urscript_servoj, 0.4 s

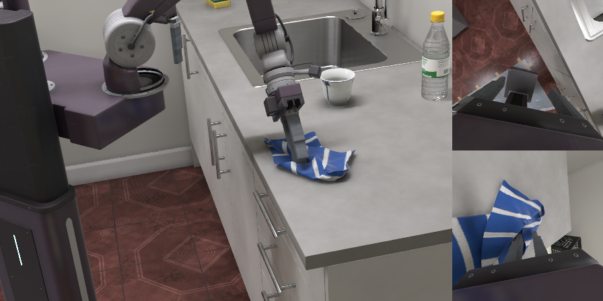R joints 45 44 125 -80 41 73, 165 -530 31, -43 -48 -76, -50 -57 65, 24. L joints -37 24 109 0 47 37, 344 -24 128, 0 0 -100, 0 -100 0, 110. Torso joints 733. Camera -1067 -1239 787, 72 53 -46, 55 -83 -9
servoj([0.7826, 0.7714, 2.1768, -1.4040, 0.7133, 1.2740]) # right
rq_move(199) # right
servoj([-0.6375, 0.4181, 1.9091, 0.0003, 0.8158, 0.6375]) # left
rq_move(0) # left
set_torso([0.733])

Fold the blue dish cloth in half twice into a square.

servoj([0.8301, 0.7753, 2.1771, -1.4582, 0.6932, 1.2858]) # right
servoj([-0.6369, 0.4182, 1.9091, 0.0006, 0.8157, 0.6367]) # left
